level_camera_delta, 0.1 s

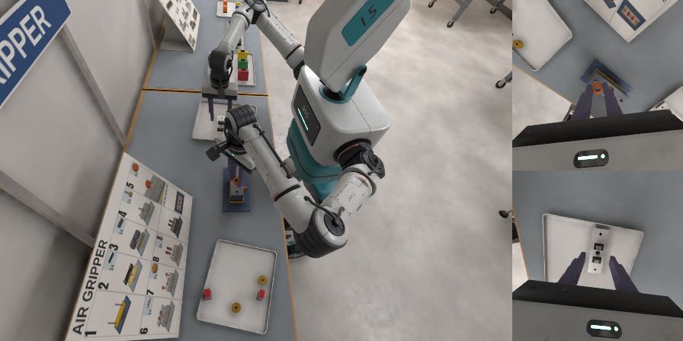R -73 744 759, 0 100 0, -100 0 0, 58. L 8 668 412, 0 100 -1, -76 1 64, 26. Base. Camera 1676, 9 83 56, 99 -10 0

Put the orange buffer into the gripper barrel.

R500500500 L500504537501500500475 B500500500
